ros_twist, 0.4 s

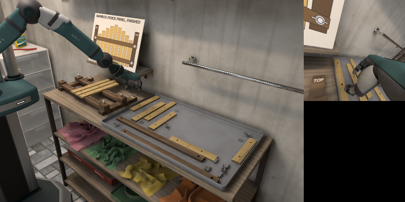R 368 598 116, -9 24 -97, 70 71 11, 24, tips 15 20 124, 15 74 125, 6 43 74. Base. Camera 1218 -211 650, -59 66 -46, 74 67 0

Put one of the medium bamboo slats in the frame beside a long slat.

twist: {linear: {x: 0.207, y: 0.080, z: -0.055}, angular: {x: 0.41, y: 0.45, z: -0.77}}
gripper: {position: 0.024}
thumb: {thumb_x: 0.000, thumb_y: 0.000, thumb_z: 0.000}
index: {index_x: 0.000, index_y: 0.000, index_z: 0.000}
middle: {middle_x: 0.000, middle_y: 0.000, middle_z: 0.000}
cmd_vel: {linear: {x: 0.000, y: 0.000}, angular: {z: 0.000}}
